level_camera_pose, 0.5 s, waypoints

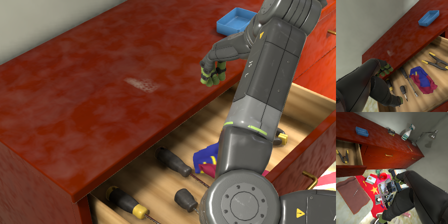R 553 470 768, 0 100 0, -4 0 100, 96, tips 15 -12 123, 21 106 124, 4 106 125, -13 107 122, -28 104 102. L 101 581 798, -1 100 0, 68 1 -74, 75, tips 15 -2 125, 21 -92 125, 4 -92 125, -13 -92 121, -27 -92 108. Camera 1466, -3 62 78, 100 5 0
R638618442500600500496500600096t500500500i500500500m500500500r500500500l500500500 L525645450499600500568501426075t500500500i500500500m500500500r500500500l500500500

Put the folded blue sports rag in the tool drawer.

done
